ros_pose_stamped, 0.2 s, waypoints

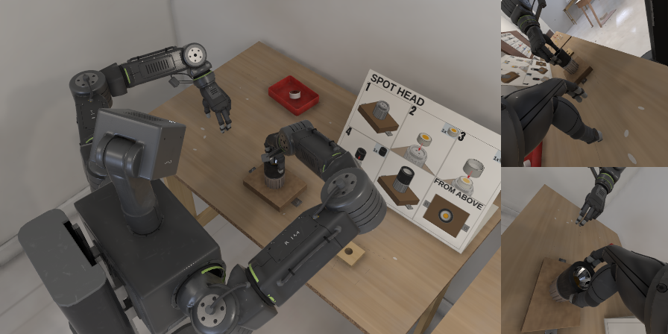R 466 121 107, -3 1 -100, 31 95 0, 48, tips 11 8 104, 19 69 105, 5 68 105, -8 36 47, -18 35 43. L 449 367 78, -1 -1 -100, -4 100 -1, 64, tips 12 -1 105, 20 -77 105, 5 -78 105, -8 -34 55, -18 -33 50. Base. Camera -114 -587 1156, 37 53 -76, 78 -62 -5
right_pose: {position: {x: 0.4660, y: 0.1209, z: 0.1072}, orientation: {x: -0.157, y: -0.987, z: -0.002, w: 0.017}}
right_gripper: {position: 0.0482}
right_thumb: {thumb_x: 0.0112, thumb_y: 0.0078, thumb_z: 0.1041}
right_index: {index_x: 0.0194, index_y: 0.0694, index_z: 0.1053}
right_middle: {middle_x: 0.0054, middle_y: 0.0678, middle_z: 0.1047}
right_ring: {ring_x: -0.0084, ring_y: 0.0360, ring_z: 0.0471}
right_little: {little_x: -0.0182, little_y: 0.0350, little_z: 0.0425}
left_pose: {position: {x: 0.4492, y: 0.3674, z: 0.0784}, orientation: {x: 0.018, y: -1.000, z: 0.004, w: 0.004}}
left_gripper: {position: 0.0640}
left_thumb: {thumb_x: 0.0123, thumb_y: -0.0008, thumb_z: 0.1046}
left_index: {index_x: 0.0204, index_y: -0.0772, index_z: 0.1053}
left_middle: {middle_x: 0.0050, middle_y: -0.0777, middle_z: 0.1051}
left_ring: {ring_x: -0.0084, ring_y: -0.0343, ring_z: 0.0554}
left_little: {little_x: -0.0179, little_y: -0.0328, little_z: 0.0500}
base: {forward: 0.0000, left: 0.0000, turn_left: 0.000}

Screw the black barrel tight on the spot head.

right_pose: {position: {x: 0.4657, y: 0.1199, z: 0.1055}, orientation: {x: -0.264, y: -0.964, z: -0.003, w: 0.017}}
right_gripper: {position: 0.0333}
right_thumb: {thumb_x: 0.0131, thumb_y: 0.0311, thumb_z: 0.1004}
right_index: {index_x: 0.0189, index_y: 0.0601, index_z: 0.1046}
right_middle: {middle_x: 0.0056, middle_y: 0.0575, middle_z: 0.1028}
right_ring: {ring_x: -0.0086, ring_y: 0.0354, ring_z: 0.0470}
right_little: {little_x: -0.0179, little_y: 0.0350, little_z: 0.0424}
left_pose: {position: {x: 0.4493, y: 0.3676, z: 0.0783}, orientation: {x: 0.018, y: -1.000, z: 0.004, w: 0.004}}
left_gripper: {position: 0.0641}
left_thumb: {thumb_x: 0.0122, thumb_y: -0.0009, thumb_z: 0.1046}
left_index: {index_x: 0.0204, index_y: -0.0774, index_z: 0.1053}
left_middle: {middle_x: 0.0049, middle_y: -0.0779, middle_z: 0.1051}
left_ring: {ring_x: -0.0084, ring_y: -0.0343, ring_z: 0.0555}
left_little: {little_x: -0.0176, little_y: -0.0329, little_z: 0.0492}
base: {forward: -0.0001, left: -0.0001, turn_left: 0.000}
